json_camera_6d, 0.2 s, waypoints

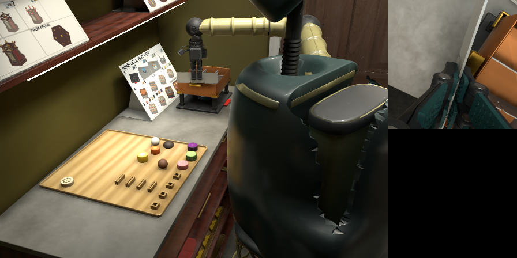R 14 -254 1797, 3 89 46, 12 -46 88, 2. Base. Camera 828, -3 -88 -47
{"arm": {"position": [0.014, -0.254, 1.797], "rotation": [-0.992, -0.027, 0.119, 0.118, -0.462, 0.879], "gripper": 0.002}, "base": [0.000, 0.000, 0.000]}

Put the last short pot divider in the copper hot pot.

{"arm": {"position": [0.025, -0.285, 1.837], "rotation": [-0.973, -0.086, 0.215, 0.230, -0.462, 0.857], "gripper": 0.000}, "base": [0.000, 0.000, 0.000]}
